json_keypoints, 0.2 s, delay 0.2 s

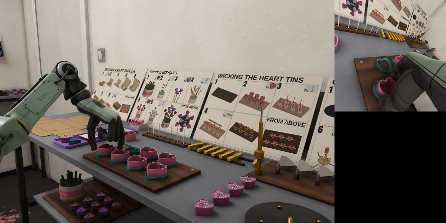R 461 50 44, 0 0 -100, 62 -78 0, 43, tips 19 14 149, 19 99 150, 8 53 90, -13 49 79. Base. Camera -26 -736 329, 68 71 -19, 72 -70 0
{"arm": {"points": [462.0, 50.1, 164.1, 441.9, 74.7, 44.2, 481.1, 25.3, 44.1], "thumb": [18.9, 13.5, 148.8], "index": [19.1, 98.5, 150.4], "middle": [7.6, 52.7, 89.8], "ring": [-13.3, 48.5, 79.2]}, "base": [0.0, 0.0, 0.000]}

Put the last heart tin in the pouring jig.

{"arm": {"points": [471.6, 56.6, 194.7, 451.4, 80.9, 74.8, 491.3, 32.3, 74.7], "thumb": [18.9, 13.7, 148.8], "index": [19.1, 97.5, 150.4], "middle": [7.7, 52.7, 89.9], "ring": [-13.3, 48.7, 79.6]}, "base": [-0.1, 0.0, 0.000]}
